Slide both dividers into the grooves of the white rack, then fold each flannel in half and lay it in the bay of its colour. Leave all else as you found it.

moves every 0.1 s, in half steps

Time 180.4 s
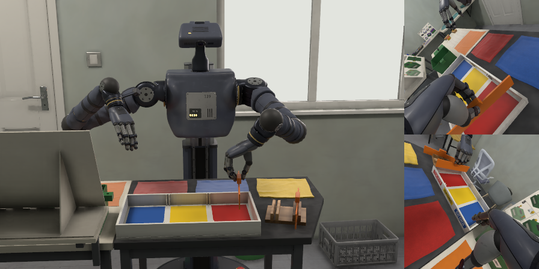C514 R429616672500600500554500416096t515488623i521606624m504606625r487607622l472604602e364612733 L525631621500600500597500476008t517467624i521443624m505445625r488448621l472446609e582607678

L418500492500498500500e453490480
L418500494
L418498494
L418498494498498500500
L418498494
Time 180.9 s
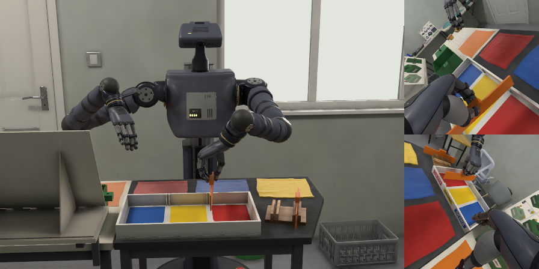C514 R429616672500600500554500416096t515488623i521606624m504606625r487607622l472604602e364612733 L503631619501600500597499477008t517467624i521443624m505445625r488448621l472446609e567605673

L420500494
L424502492500498500500
L428502490
L432502491t494471487i500515493e446474493
L440504493500500502500e454470494
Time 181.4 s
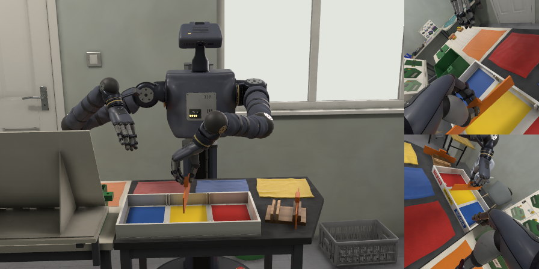C514 R429616672500600500554500416096t515488623i521606624m504606625r487607622l472604602e364612733 L483632617501600500598499478008t516467624i522443624m506445625r488447621l472446609e551600670

L450506495502498502500e458470496
L456506496i498513494r501506497e458472498
L460508496502500500500e456474502
L462508496502500500500e454476504
L466508494e456478506
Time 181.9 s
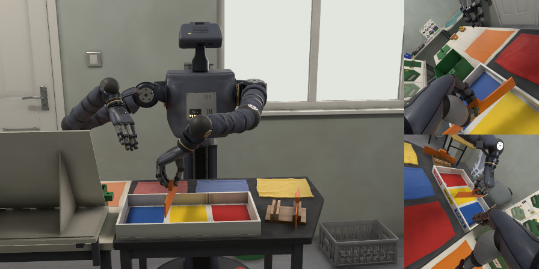C514 R429616672500600500554500416096t515488623i521606624m504606625r487607622l472604602e364612733 L471634616500600503598500479008t515467624i521444624m506445625r488447621l472446609e538593671

L474506495e460480506
L482504497e464484504
L488500499502500502500e474488507
L492500500e482492505
hold
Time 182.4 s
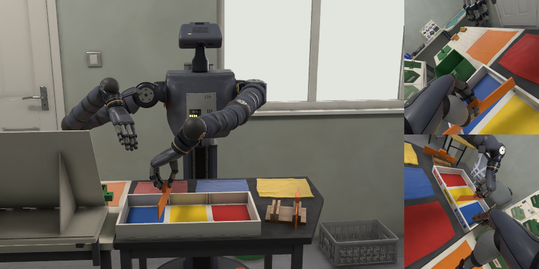C514 R429616672500600500554500416096t515488623i521606624m504606625r487607622l472604602e364612733 L467635615499600504598501479008t515467624i520444624m506445625r488447621l472446609e530589672

hold
hold
hold
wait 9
L500500498498498498500
L500500498498494498500t497471487i500513495
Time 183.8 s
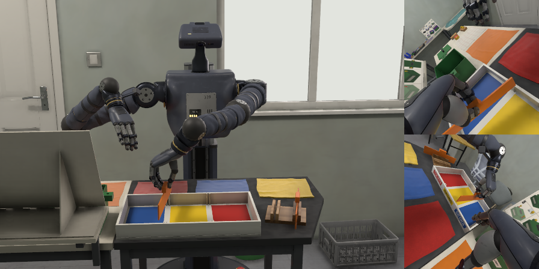C514 R429616672500600500554500416096t515488623i521606624m504606625r487607622l472604602e364612733 L467635615500600503598500480008t515467624i521444624m506445625r488447621l472446609e530589672

L500502498498492498500
L502504498498490498500e528500493
L502502500496490498500
L502502500496490498500
L500504500498490498500
